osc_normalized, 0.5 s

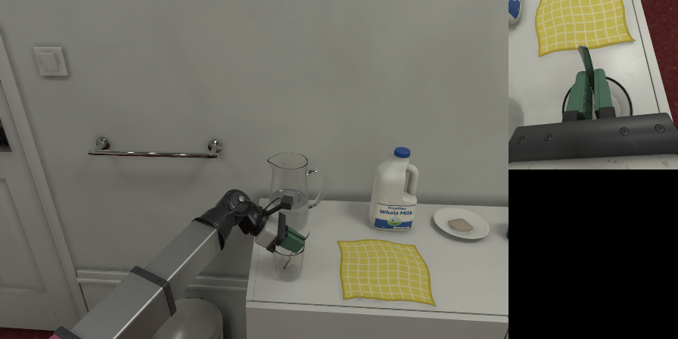R 680 -519 99, 0 -84 -54, -100 0 0, 7. Camera -112 -496 759, 86 9 -50, 9 -100 -2

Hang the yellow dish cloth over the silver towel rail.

[0.004, -0.002, 0.041, 0.000, 0.000, 0.000, 0.63]
